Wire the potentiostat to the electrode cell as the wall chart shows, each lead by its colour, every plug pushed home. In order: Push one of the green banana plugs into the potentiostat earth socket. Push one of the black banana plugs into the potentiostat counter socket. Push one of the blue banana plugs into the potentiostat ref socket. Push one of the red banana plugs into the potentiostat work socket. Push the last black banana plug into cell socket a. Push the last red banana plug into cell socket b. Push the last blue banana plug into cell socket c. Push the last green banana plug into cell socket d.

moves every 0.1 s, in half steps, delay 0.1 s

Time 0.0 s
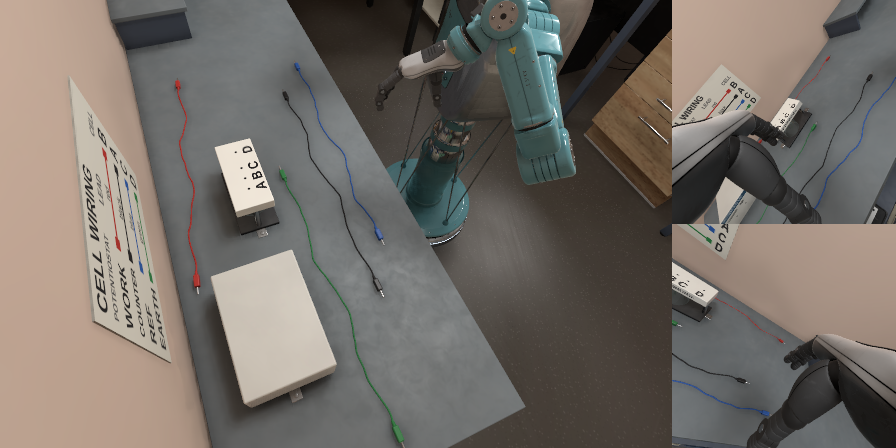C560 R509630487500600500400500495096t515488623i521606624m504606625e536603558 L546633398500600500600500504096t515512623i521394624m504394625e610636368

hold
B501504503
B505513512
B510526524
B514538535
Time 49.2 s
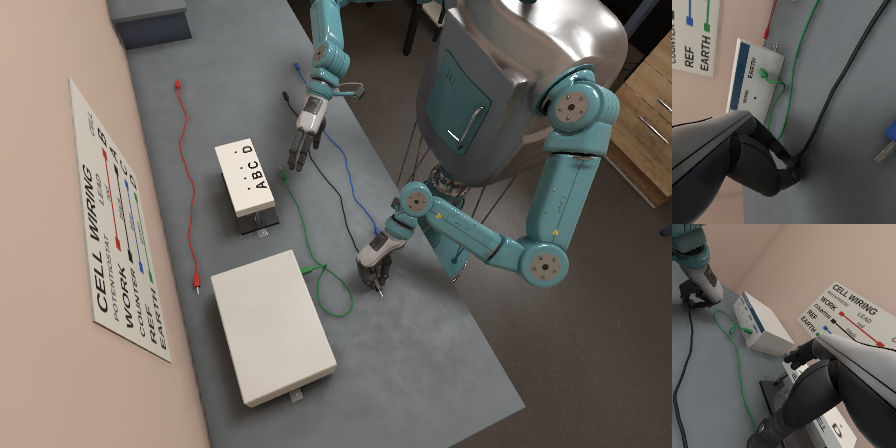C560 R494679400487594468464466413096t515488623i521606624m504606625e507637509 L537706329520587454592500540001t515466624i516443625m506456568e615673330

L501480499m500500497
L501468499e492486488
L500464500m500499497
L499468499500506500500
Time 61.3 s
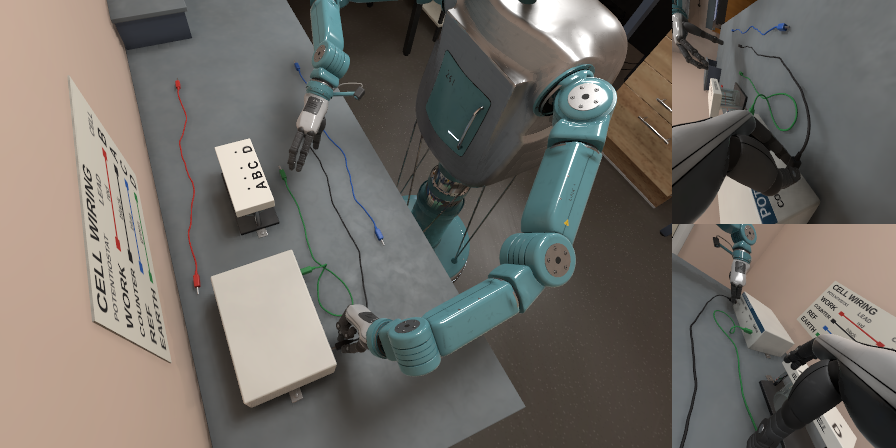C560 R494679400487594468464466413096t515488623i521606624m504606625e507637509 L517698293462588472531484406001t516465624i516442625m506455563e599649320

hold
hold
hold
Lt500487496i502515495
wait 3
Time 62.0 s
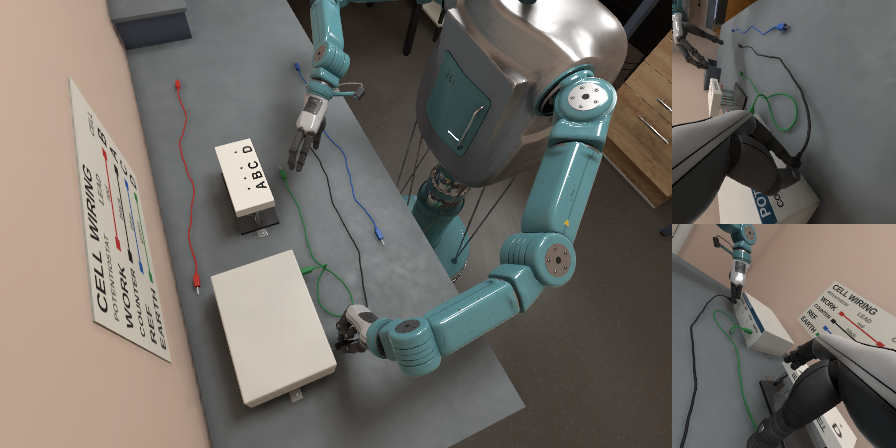C560 R494679400487594468464466413096t515488623i521606624m504606625e507637509 L517698293462588472531484406001t515465624i516443625m506455563e599649320

hold
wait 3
L497500500
L493500498
L492502497
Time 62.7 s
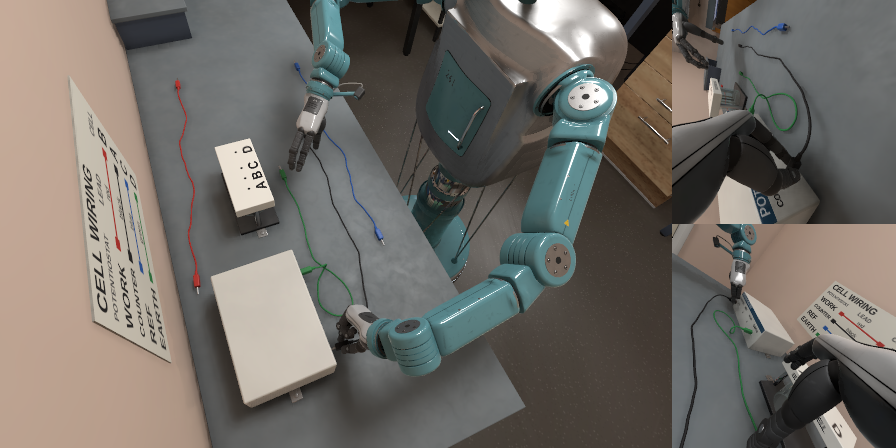C560 R494679400487594468464466413096t515488623i521606624m504606625e507637509 L517698293462588472531484406001t515465624i516443626m506455563e599649320

L492502497
L489500497t501483493i503517492
L487500495t501480492i504521491
L487500495t502477490i505524489
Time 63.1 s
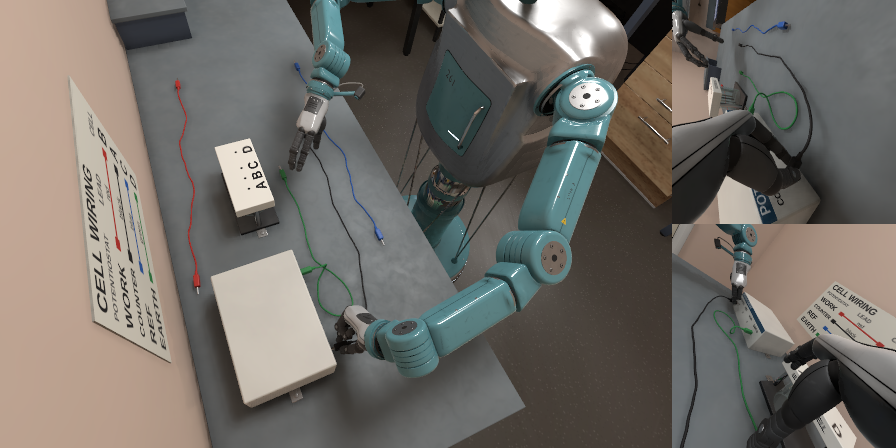C560 R494679400486594468464466413096t515488623i521606624m504606625e507637509 L516698293462588472531484406001t516465624i516443625m506455563e596648320

L489500497t502474489i505527487
L490500495t502471486i506530484
L489500494t502470486i506531483
Li506531483
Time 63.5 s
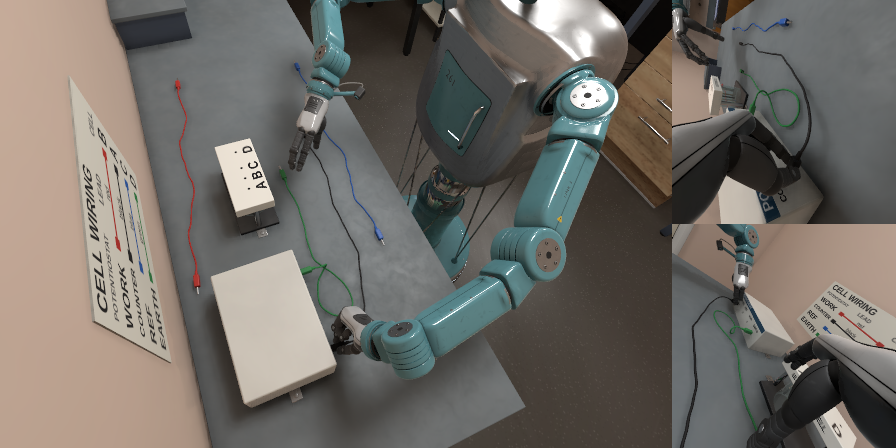C560 R494679400486594468464466413096t515488623i521606624m504606625e507637509 L514698292462588472531484406000t517464623i516443625m506455563e594647321

L487500495t502471486
hold
L487500495
L490502495
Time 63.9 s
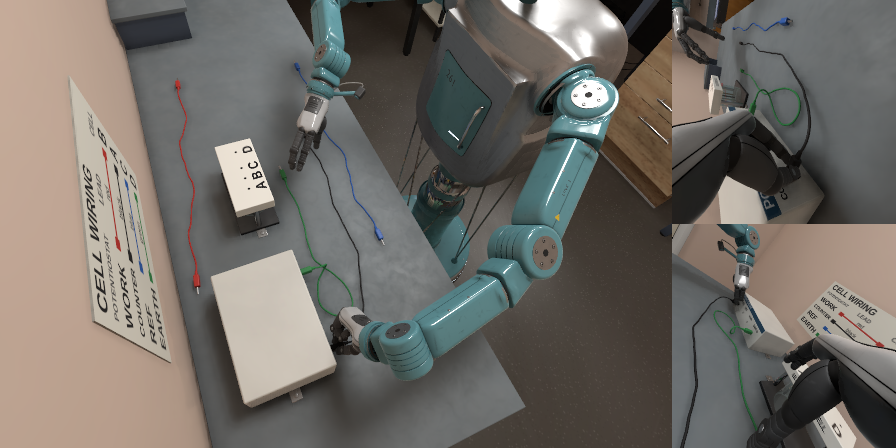C560 R494679400486594468464466413096t515488623i521606624m504606625e507637509 L514698292462588473531484406000t517463623i516443625m506455563e592646322

hold
hold
L497500497
L500500500
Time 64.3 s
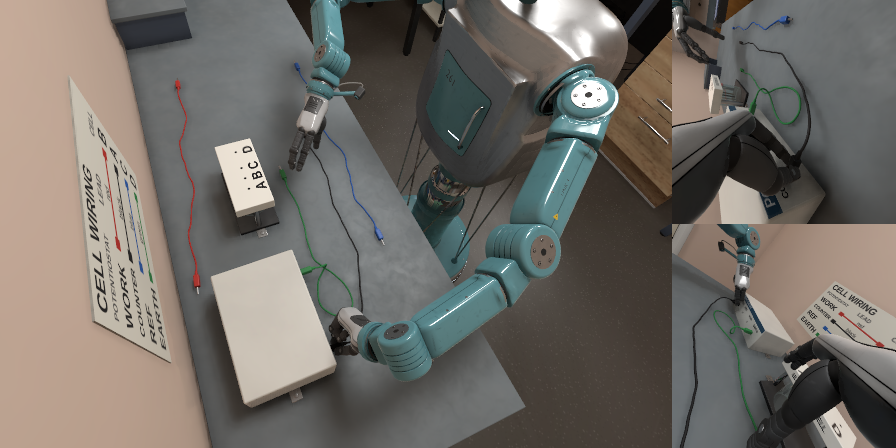C560 R494679400486594468464466413096t515488623i521606624m504606625e507637509 L513698292462588472531484406000t517463623i516443625m506455563e591646322

L503502500
L504502502
L507500502
L507500502t501477490i505526487
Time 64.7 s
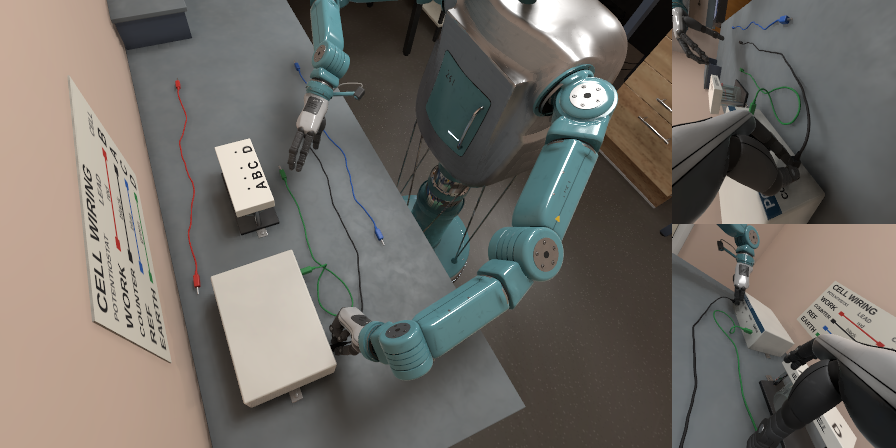C560 R494679400487594468464466413096t515488623i521606624m504606625e507637509 L513698292462588472531484406000t516464623i516443625m506455563e593647321

hold
Lt503474488i506529485
Lt503471486i506532483
hold
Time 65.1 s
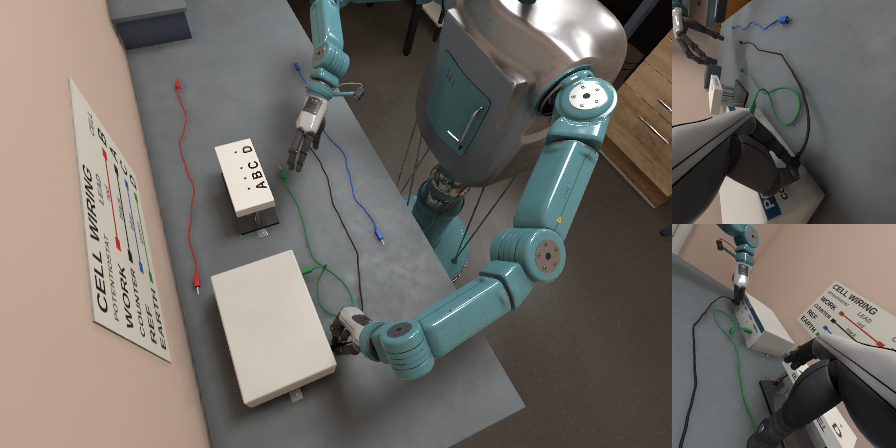C560 R494680400487594469464466413096t515488623i521606624m504606625e507637509 L514698292461588472531484406000t515464623i516443625m506455563e594647321

Lt504471486
hold
hold
L504502502
L500502500
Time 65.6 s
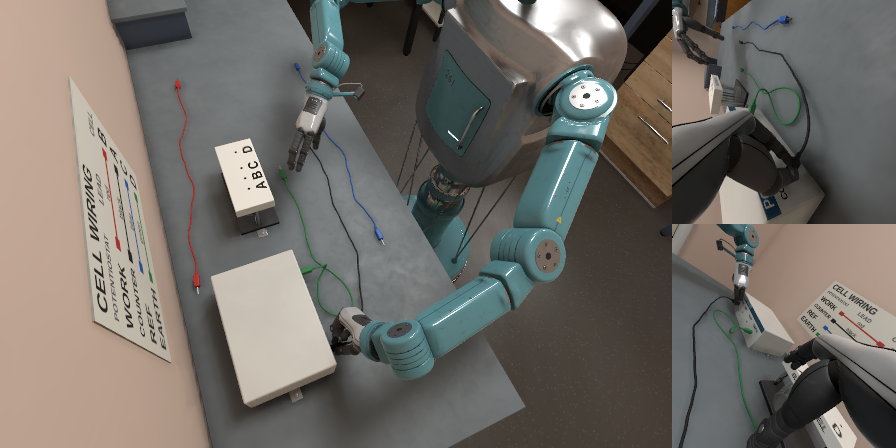C560 R494680400487594469464466413096t515488623i521606624m504606625e507637509 L514698292461588472532484406000t515464623i516443625m506455563e594647321

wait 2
Lt503474488i505529485
Lt504471486i506532482
Lt502478491i504525488
Lt501492498i501509497
Lt500501500i500499500
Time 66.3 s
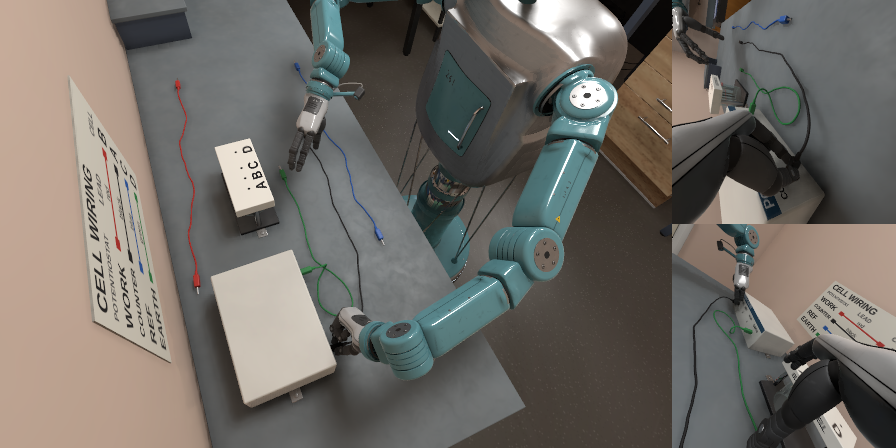C560 R494679400487594468464466413096t515488623i521606624m504606625e507637509 L513698292462588472531484406000t515464623i517442625m506455563e593647322

Lt500501500i500499500
Lt500501500i500499500
L500500500t500502500i500499500
Lt500506500i499495500m500500502
Lt500508500i499493499
